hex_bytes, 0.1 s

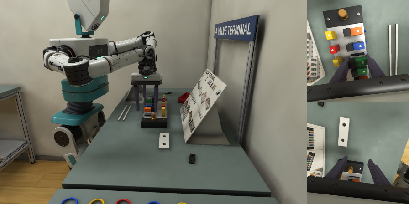R -33 327 883, 0 100 0, -100 0 7, 72. L -18 375 1108, 0 100 0, -100 0 7, 56. Base. Camera 454, 0 32 95, 100 1 0

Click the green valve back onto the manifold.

8008008008008008006F2807803820800800800A52800800800
